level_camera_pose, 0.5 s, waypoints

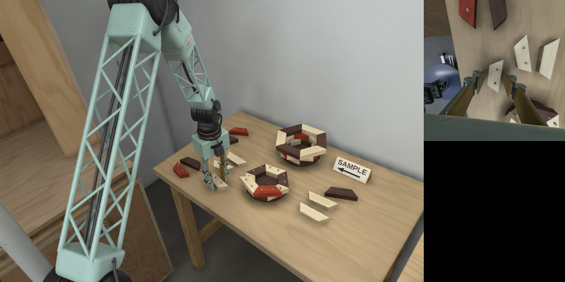R -91 897 929, 0 100 0, 83 0 55, 53. Base. Camera 927, -8 60 80, 99 13 0
R477724482500600500583500555053 B500500500

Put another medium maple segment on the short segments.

R477724482500600500583500555028
